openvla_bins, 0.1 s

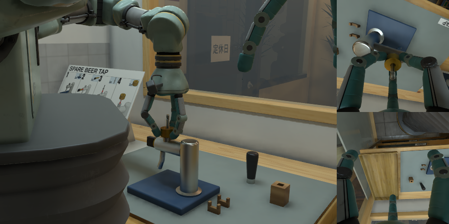R 173 -57 398, -1 98 21, -29 -21 93, 142, tips 0 -82 147, 71 41 147, -71 41 147. L -2 45 812, -1 98 21, -99 2 -14, 30, tips 0 23 146, 21 -10 146, -20 -11 146. Base. Camera 379, 1 -98 -21

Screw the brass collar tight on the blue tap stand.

128 128 128 128 128 128 255 128 128 128 128 128 128 128 128 128 128 128 128 128 99 121 64 128 129 128 129 128 128 127 127 128 128 128 128
